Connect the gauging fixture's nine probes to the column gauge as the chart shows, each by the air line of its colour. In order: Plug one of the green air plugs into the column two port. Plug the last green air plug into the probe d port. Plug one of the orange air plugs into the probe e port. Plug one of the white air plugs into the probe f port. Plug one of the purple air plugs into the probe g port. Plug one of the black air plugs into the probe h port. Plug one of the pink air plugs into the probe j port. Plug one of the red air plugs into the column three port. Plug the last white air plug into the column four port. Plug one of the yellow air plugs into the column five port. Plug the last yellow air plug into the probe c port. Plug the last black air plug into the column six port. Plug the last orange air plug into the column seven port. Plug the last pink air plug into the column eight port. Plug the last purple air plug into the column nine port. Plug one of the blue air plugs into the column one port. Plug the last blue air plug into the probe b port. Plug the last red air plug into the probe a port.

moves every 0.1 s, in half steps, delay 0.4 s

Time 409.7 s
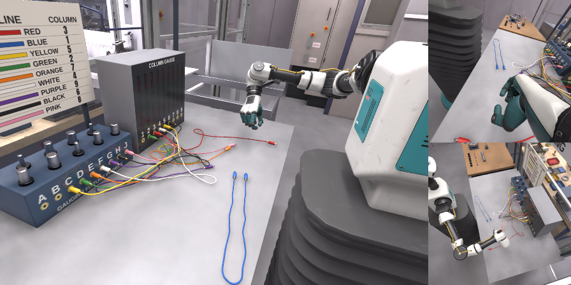C529 R556603469533593482450501413011t517528607i517565607m507543574r490541566l478539560e622552470

hold
hold
hold
hold
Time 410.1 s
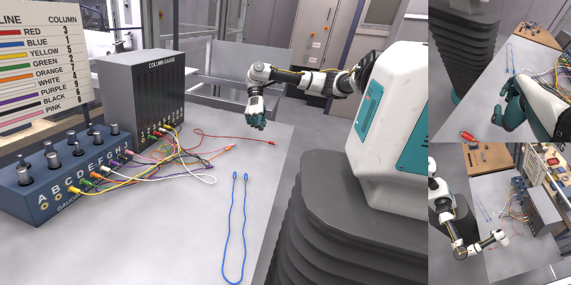C529 R560603468534593486464499407011t517528607i517565607m507543574r490541566l478539560e622553470

R499496497
hold
R499498497
R499498497
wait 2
B499499501
B498497505
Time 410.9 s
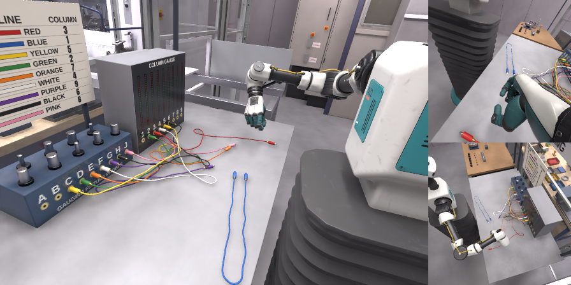C529 R560603468535593486464499407011t517528607i517565607m507543574r490541566l478539560e622553470

B495494512
B492491519
B490488525
B487485530
B485481537
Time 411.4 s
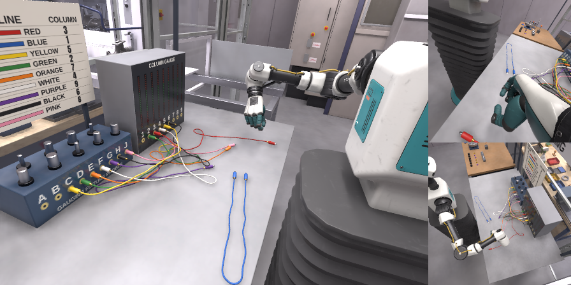C529 R560603468535593486464499407011t517528607i517565607m507543574r490541566l478539560e622553470

B483478542
B481476548
B479474552
B477472556
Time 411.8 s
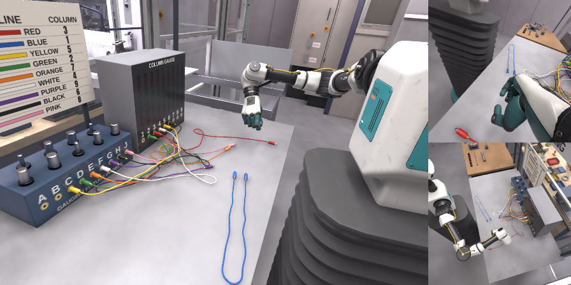C529 R557603469536593488471499404011t517528607i517565607m507543574r490541566l478539560e619553475

B476469560
B475467563
B474466565
B473465568
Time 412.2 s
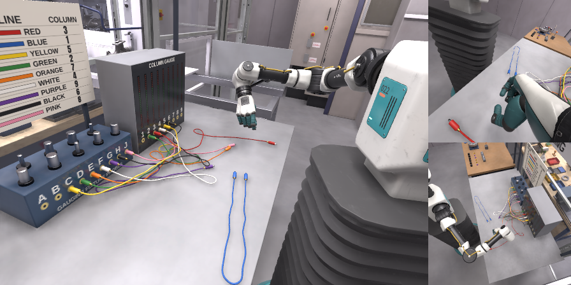C529 R551603469537593493484499401011t517528607i517565607m507543574r490541566l478539560e612553484

B473464570
B472463571
B472464571
B472464570
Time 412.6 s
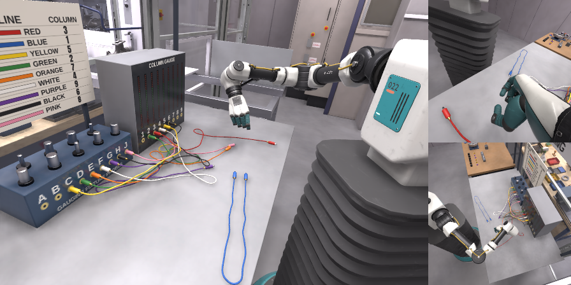C529 R544603469537593500502499400011t517528607i517565607m507543574r490541566l478539560e600553495

B473464569
B473465568
B474467566
B475467564
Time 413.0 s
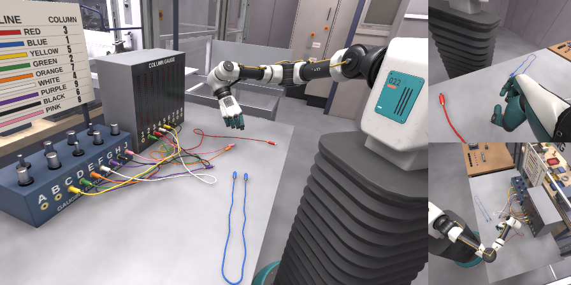C529 R535603467537593508523499403011t517528607i517565607m507543574r490541566l478539560e585553504

B476469560
B477471557
B479474552
B481476547
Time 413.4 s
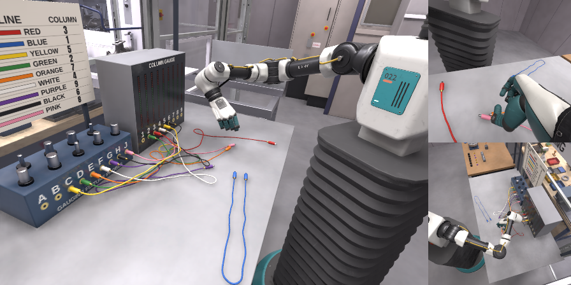C529 R528603463534593515542499409011t517528607i517565607m507543574r490541566l478539560e569553510

B483478543
B485481537
B487484532
B489488526
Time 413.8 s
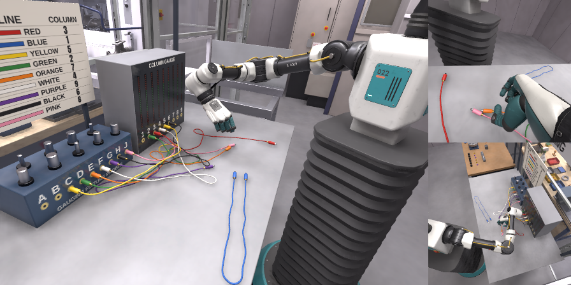C529 R522603459531593521557499418011t517528607i517565607m507543574r490541566l478539560e555553512

B492491519
B495494513
B498497506
hold
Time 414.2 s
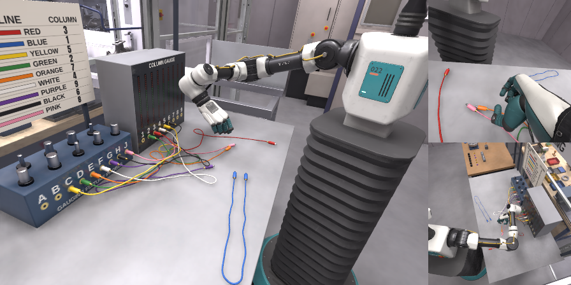C529 R518603456529593524566499425011t517528607i517565607m507543574r490541566l478539560e545553512

hold
hold
hold
R502522501
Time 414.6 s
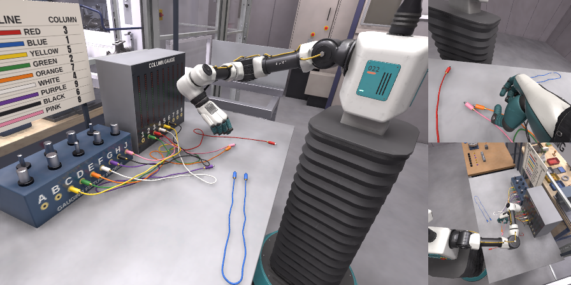C529 R517603455527593525569499428011t517528607i517565607m507543574r490541566l478539560e542553512

R504548502
R506566502502498501500
R507562505
R507544503
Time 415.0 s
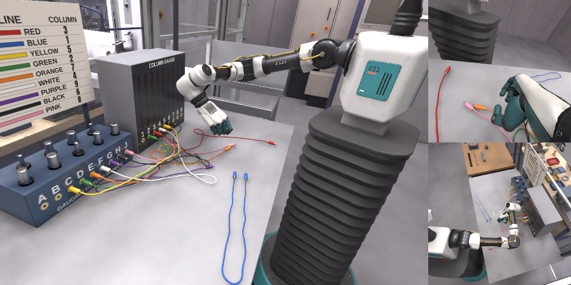C529 R517603454528593525569499428011t517528607i517565607m507543574r490541566l478539560e542553512

R507524503
R504506502500500500500
hold
R503498499
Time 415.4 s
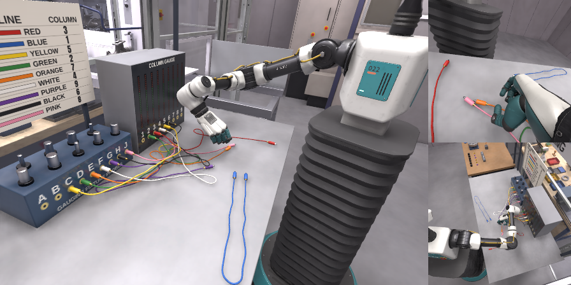C529 R518614455527593526569500428011t517528607i517565607m507543574r490541566l478539560e545563509

hold
hold
hold
R509512495
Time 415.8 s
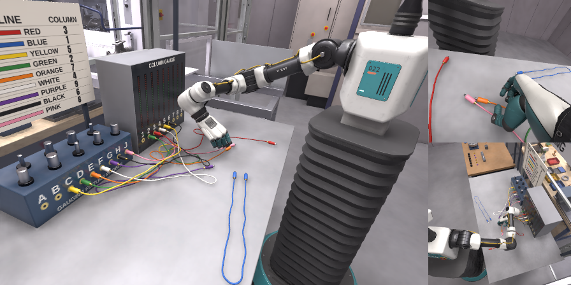C529 R518618456528593526569500428011t517528607i517565607m507543574r490541566l478539560e546565508

R515528491
R517540490
R515540491
R509534495
R504524500
